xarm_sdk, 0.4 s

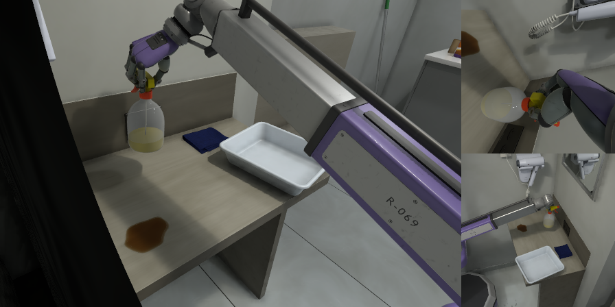R 842 83 262, 42 1 -91, -1 100 0, 15, tips 16 29 122, 24 59 122, 5 59 123, -12 59 119, -27 57 107. Camera 195 404 534, 60 -59 -54, -65 -75 9
arm.set_servo_cartesian([842.0, 83.3, 262.0, 179.8, 24.9, -179.7])
arm.set_gripper_position(139)
arm.move_thumb(16.3, 28.8, 122.1)
arm.move_index(23.6, 58.7, 122.1)
arm.move_middle(4.6, 59.4, 122.7)
arm.move_ring(-12.2, 58.8, 119.3)
arm.move_little(-27.4, 56.7, 107.5)

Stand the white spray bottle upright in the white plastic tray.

arm.set_servo_cartesian([831.9, 70.2, 262.7, 179.8, 24.8, -180.2])
arm.set_gripper_position(7)
arm.move_thumb(19.9, 64.5, 104.5)
arm.move_index(19.9, 38.4, 114.3)
arm.move_middle(4.8, 48.3, 117.7)
arm.move_ring(-11.7, 53.1, 117.3)
arm.move_little(-27.5, 56.4, 107.7)
